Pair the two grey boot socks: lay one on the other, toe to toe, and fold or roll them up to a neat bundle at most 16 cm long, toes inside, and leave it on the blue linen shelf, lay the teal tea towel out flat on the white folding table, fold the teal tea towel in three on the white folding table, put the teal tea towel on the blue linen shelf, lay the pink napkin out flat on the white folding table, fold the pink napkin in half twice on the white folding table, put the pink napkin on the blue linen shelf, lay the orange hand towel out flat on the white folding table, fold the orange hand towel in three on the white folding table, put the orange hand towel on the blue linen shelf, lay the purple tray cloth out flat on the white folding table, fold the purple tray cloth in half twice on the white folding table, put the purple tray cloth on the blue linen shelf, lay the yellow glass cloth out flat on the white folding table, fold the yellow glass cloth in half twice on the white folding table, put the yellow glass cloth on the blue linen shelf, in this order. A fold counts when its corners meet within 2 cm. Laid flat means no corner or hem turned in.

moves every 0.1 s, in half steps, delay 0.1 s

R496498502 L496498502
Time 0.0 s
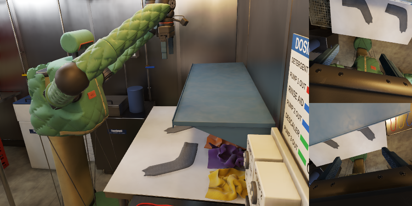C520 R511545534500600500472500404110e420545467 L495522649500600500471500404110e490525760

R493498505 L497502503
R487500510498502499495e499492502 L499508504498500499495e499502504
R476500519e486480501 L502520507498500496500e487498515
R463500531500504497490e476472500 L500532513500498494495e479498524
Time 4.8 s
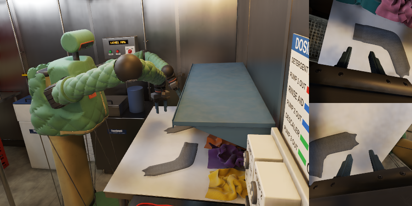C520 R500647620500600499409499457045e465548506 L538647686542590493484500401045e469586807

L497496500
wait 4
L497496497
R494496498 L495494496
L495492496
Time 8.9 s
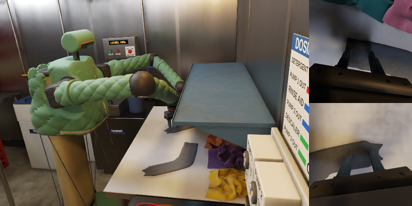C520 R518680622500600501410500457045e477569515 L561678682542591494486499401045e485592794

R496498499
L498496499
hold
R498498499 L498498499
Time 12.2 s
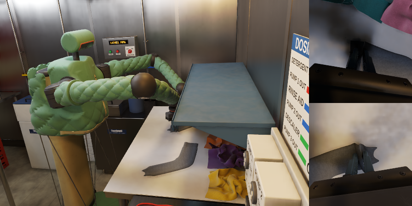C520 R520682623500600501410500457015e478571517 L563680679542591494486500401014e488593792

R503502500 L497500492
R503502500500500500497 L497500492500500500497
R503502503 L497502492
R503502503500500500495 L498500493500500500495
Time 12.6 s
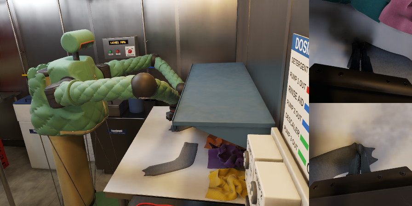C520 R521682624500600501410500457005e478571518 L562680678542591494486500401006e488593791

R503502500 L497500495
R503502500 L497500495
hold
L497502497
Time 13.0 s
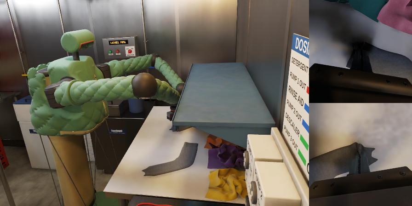C520 R522682624500600501410500457003e479572518 L562680677542590494486499401003e489593790

hold
hold
hold
R494496498 L494496498
R491490495498500499500 L493490496500500497500
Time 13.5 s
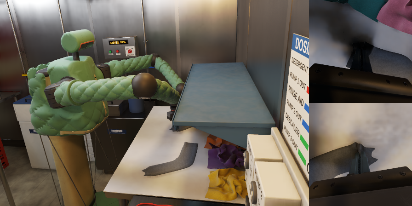C520 R522682624500600501410500457003e479572518 L562680677542590494486499401003e489593790

R487478494497500497500 L488478495500500494500
R482466493494502498500 L482466493500502494500
R478456492494502498500 L479456490499502492500
R475454492494500498500 L477454491499502489500
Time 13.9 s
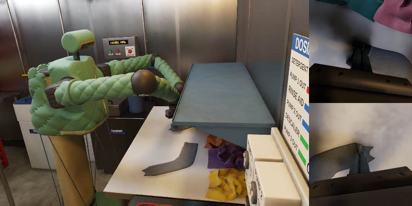C520 R520677623501600498410500457003e478568518 L560676676545589493485500401003e488593792

R475454489493500496500 L477454491499502489500
R477456491491502498500 L477456493498500490500
R475454492493502499500e495466509 L475456495498500490500e493490505
R475456492494502498500 L475456495499502492500
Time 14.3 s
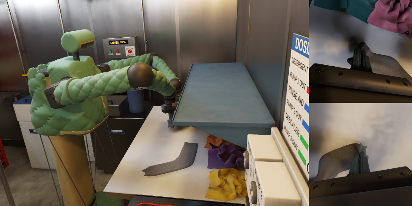C520 R515667621504600493409500458003e475560517 L555666674552585491485499401003e485592794

R478458492494500498500 L478458492499502492500
R481464492494500498500 L481466489499502492500
R488474495496502499500 L488476492
R493484496 L491484495500500497500
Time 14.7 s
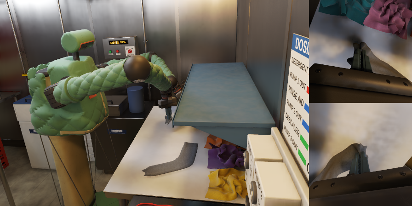C520 R511659620506599488409500458003e473552517 L551659673557581490483500401003e483590796

R494492498498500499500 L495490496
hold
R497496500
hold
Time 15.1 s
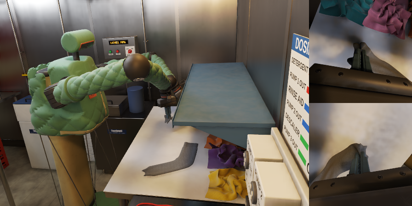C520 R511658620506599487409500459003e472550517 L551657672558581490483500401003e483589796

hold
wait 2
R500498497 L498496499
R503498497 L501496498 B498500500
R505498497 L505496497 B496500500
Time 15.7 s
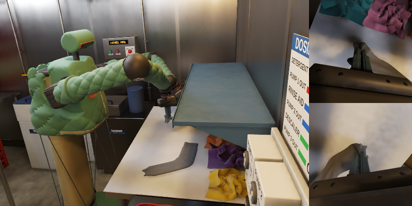C520 R511658620506599488409500459003e472550517 L551657672558581490483500401003e483589796

R507496495 L508496497 B494500500
R510496495 L511496493 B492500500
R514496493 L515496492 B491500500
R518498491 L518496491 B490500500
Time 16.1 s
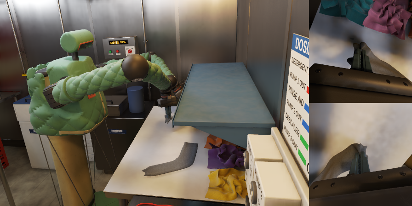C520 R511658620506599488409500459003e470550518 L551657672558581490483500401003e481589796

R522498490 L521498491 B488500500
R523498491 L523498491e521496478 B486500500
R523496491500500500500 L523496491 B486500500
R526496491 L526496491 B485500500
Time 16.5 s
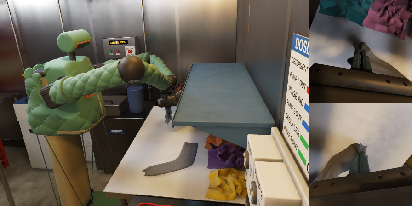C520 R511658620506599488409500459003e465552519 L551658672558581490483500401003e479589795

R528498489 L528496489 B485500500
R530498489e508512509 L529496488 B484500500
R529498488 L529496488e522498477 B483500500
R528494489 L528496489 B484500500
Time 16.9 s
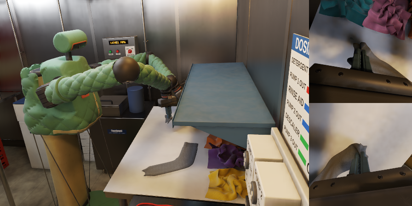C520 R512658620505599488409500459003e459553521 L551658672558581490483500401003e476588794

R528496489 L528494489 B484500500
R529498488 L528496489 B484500500
R528498489 L528496489 B484500500
R526496491 L526496491 B485500500
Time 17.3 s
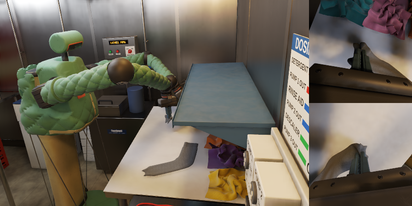C520 R511658619505599488409500459003e453554523 L551657672558581490483500401003e473588792

R522496493 L523498491 B487500500
R521498491 L521498491e519496477 B488500500
R521498491 L519496493 B489500500
R516498493 L516494493 B490500500
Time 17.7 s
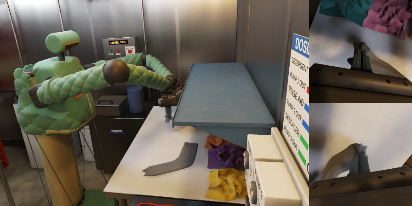C520 R512658620506599488409500459003e448555525 L551658672558581490483500401003e470587791

R512496495 L511496493 B492500500
R510496495 L508496494 B493500500
R505498497 L507496495 B495500500
R503498497 L504496498 B497500500
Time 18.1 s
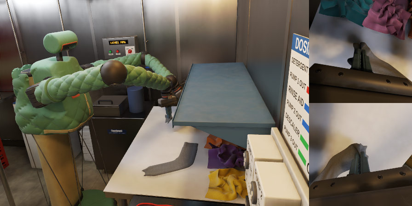C520 R512658620506599488409500459003e445556526 L551657672558581490483500401003e468587790

hold
L498498499
hold
hold
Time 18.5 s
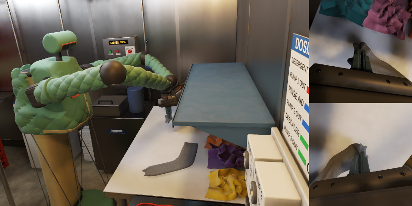C520 R512658620506599488409500459003e444557527 L551657672558581490483500401003e467587790

hold
R495496493 L494496495
R495496488 L495496488
R493498478 L495498478
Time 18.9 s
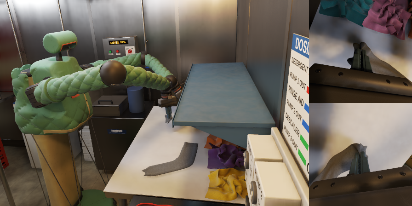C520 R512658619506599487409500459003e444556526 L551657672558581490483500401003e467587790

R491498471 L493498468500500497500
R487498463500502500500 L489498457500502497500
R485496453 L489496448500502497500
R484494447498502499500 L488496443500502497500e535500453
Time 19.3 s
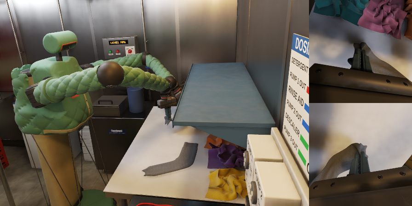C520 R510658613506599488409500459003e441556521 L550658665559580490483500402003e471587786

R484494442 L486494436500502497500
R482494438497502500500 L487492429498502496500
R482496432497504500500 L487496426e540506434
R482494435e472504465 L487494426500502497500
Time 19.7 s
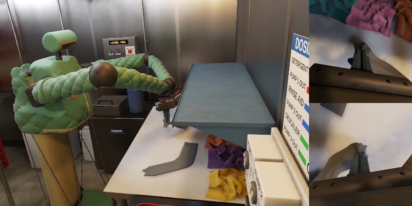C520 R507658601506599486408500460003e435555512 L548657652560579488481500402003e478587776

R481496433500502500500 L487492423501502496500
R480498431498504499500 L487492423498502496500e537504429
R481502426497504500500 L488494424498502496500
R484498426 L487494426498502496500
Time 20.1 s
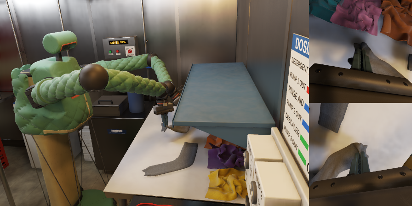C520 R504657587506599486407500463003e427554503 L546657636562578488480500402003e485587763

R483496430499502502500 L486496427498502496500e528506430
R483494433498504499500e466508466 L487496429500504497500
R482494435 L489496433500502497500
R485492440498502499500 L491492437500502497500
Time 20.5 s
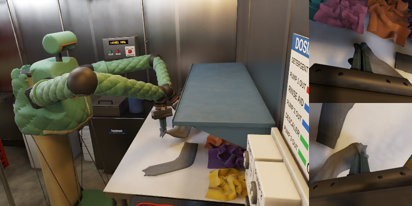C520 R501658571506599484407500464003e418555493 L544657620563576486478500402003e491586750

R487500441 L490496441500502497500
R488498440497502500500 L492498438498502496500
R488498437497504500500e475510476 L495502435498502496500e517512431
R489498436 L495502432500504497500
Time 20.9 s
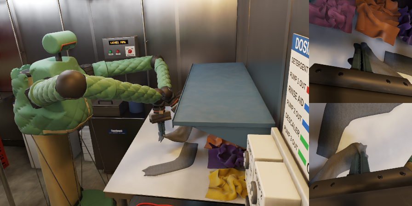C520 R498657558506598483406500466003e409555485 L543656606565575485477500403003e495588737

R492498433498502499500 L493500428500504497500
R492498430498504499500e473512477 L493500425500504497500e514514422
R492498430 L494496427498502496500
R492498430497504500500 L494496427497502497500e508514423
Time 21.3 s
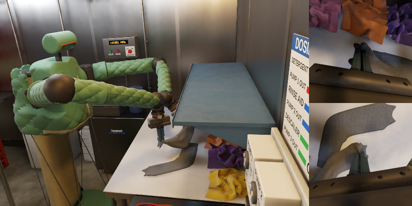C520 R497658543506598482405500468003e401556478 L542657590566573483475500403003e498589723

R492500433e479516482 L494500430498504499500
R494498437 L498500435500504497500
R498496438498502499500 L496496436
R496502444497504500500 L497502445497502497500
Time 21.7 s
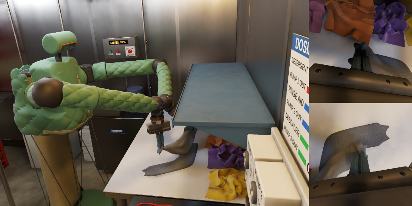C520 R496658527506598482405500469003e392558473 L542657574567572482473500404003e499589708

R496496449e488528487 L500500450497504497500
R495496459e489540482 L501500459e499510446
R495500469498502499500 L499496465500502497500
R496498480 L499492473
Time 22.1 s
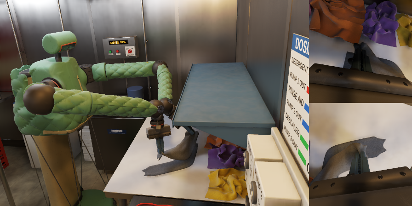C520 R495658516505598481404500471003e386563468 L542659563567571480472500404003e499591698

R496498489 L499498486
hold
L499496502
hold
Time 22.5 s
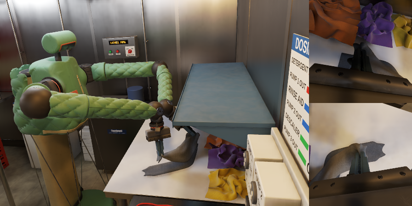C520 R495659512506598480404500471003e384564467 L542658558568570480471500404003e499591694

hold
L499496502
hold
R499496504 L499496504
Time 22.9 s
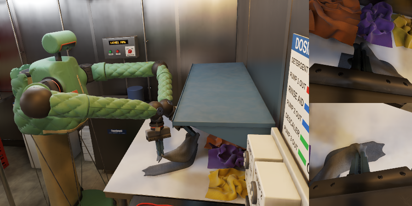C520 R495659512506598480404500471003e384564467 L542658558568570480471500404003e499591693

R499496507 L499496507
R499496507
L499496504
hold
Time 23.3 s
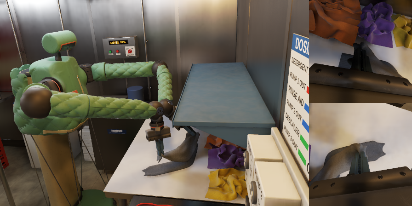C520 R495659513506598480404500472003e385564467 L542658559568570480471500404003e499591694

hold
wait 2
R500498497 L500498497
R502500491502500501500 L503502490
R503502484 L507504482
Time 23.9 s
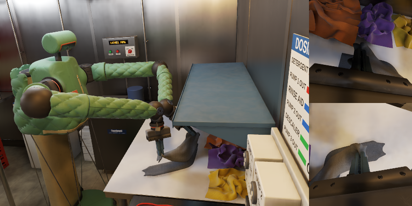C520 R495659512506598480404500471003e385564467 L542658558568570480471500404003e499591693

R505506478503502503500 L508506478
R506508481 L508508481
R502510488504500501500 L505510485
R497510497504500501500 L498512496500500503500
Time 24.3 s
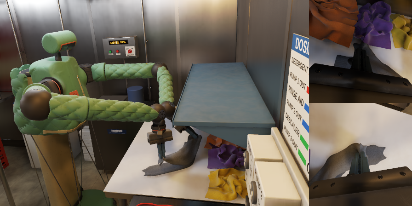C520 R496661508504598482404499472003e384566466 L544660554568570480471500404003e498593689

R492512506504500501500 L490512505500500506500
R487514515504500501500 L487514512502502510500e499512492
R484516518506500502500e512518502 L486516517502502513500
R483516517506500502500 L484516518502500513500
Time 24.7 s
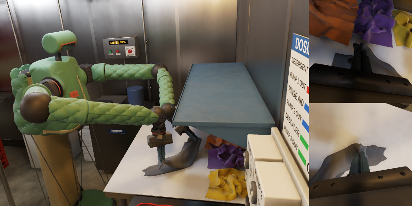C520 R495664509504599486404500472003e383568466 L543664554565573480471500404003e498595688

R486514517507502501500 L484518518504500511500
R481516516507502501500 L483520520504500511500
R481512516506500502500 L485510521504500511500
R479510516506500502500 L486508522504500511500
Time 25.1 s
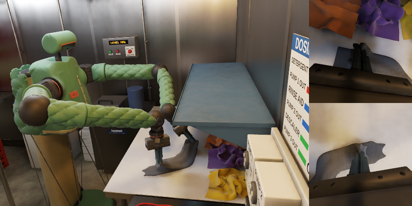C520 R492668512503600491404500472003e382571464 L540668557558579482471500404003e498596691

R479508516506500502500 L486510522502500510500
R483508514506500502500 L487510518502500507500
R488510514504500501500 L491510511503500508500
R495512512504500501500 L496512505503500508500
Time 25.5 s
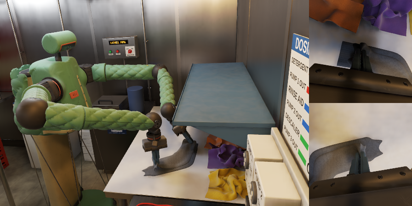C520 R488671514501600495404500472003e380573463 L537671561553583484471500404003e499597694

R502514507504500501500 L498514499502500507500
R507516504 L498516496502500507500
R510518501502500501500 L500516494502500507500
R510518501502500501500e529512512 L498512493502502507500
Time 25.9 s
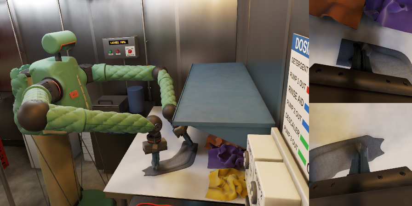C520 R488675516500600498404500472003e381575463 L537675561548587486471500404003e499600692

R509516502 L498510493500500506500e496514473
R507508501 L497506495500500503500
R504504501503502500500 L498502496
hold
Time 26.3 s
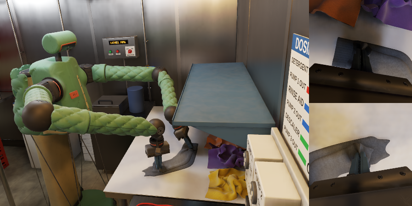C520 R491679515500600499404499472003e384575465 L537677559544589487471500404003e498601689

R499498502500500500500 L499498502499500502500
hold
hold
hold
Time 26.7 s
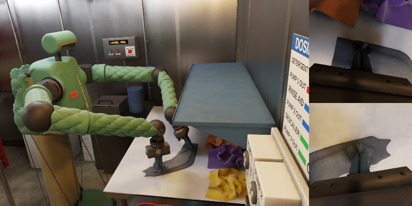C520 R491680515500600500404500472003e384576465 L537678558543589486471499404003e498601689

L499500502
R499498502 L500502500
R499500502 L502502501
R497500503 L500502503
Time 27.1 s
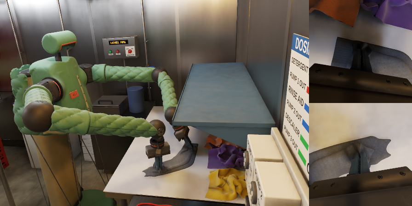C520 R491680515499600500404500472003e384576465 L537679558543589486471499404003e498602689

R497500503 L500502503
R497500503500500500515 L500500503500500500514
R494498500500500500506 L500500506500500500506
R490496499500500500509 L501498508500500500514
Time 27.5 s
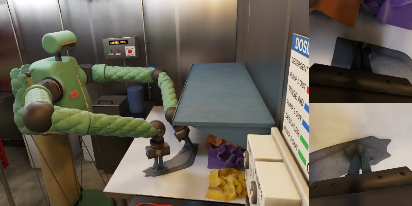C520 R491681515499600500404500472017e384577465 L538680558543589487471500404014e498602689

R490496499 L501496511
R490496499500500500510 L501496511500500500516
R489496501 L502498513
R487496500500500500508 L502498513500500500509
